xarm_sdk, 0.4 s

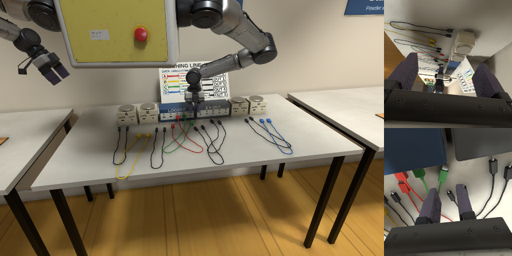R 338 -194 826, 0 1 -100, 18 -98 -1, 29. L 223 384 1029, 8 -46 -88, 99 17 0, 94. Base. Camera -706 -210 1270, 88 3 -47, 2 -100 -2
right.set_servo_cartesian([338.3, -193.7, 825.8, -179.6, 0.0, 10.1])
right.set_gripper_position(260)
left.set_servo_cartesian([222.7, 384.4, 1029.2, 179.9, 28.1, 99.7])
left.set_gripper_position(850)
base.move(0.0, 0.0, 0.0)

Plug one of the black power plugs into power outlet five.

right.set_servo_cartesian([341.8, -276.5, 825.4, -179.7, 0.0, 10.1])
right.set_gripper_position(220)
left.set_servo_cartesian([222.7, 384.1, 1029.4, 179.9, 28.1, 99.7])
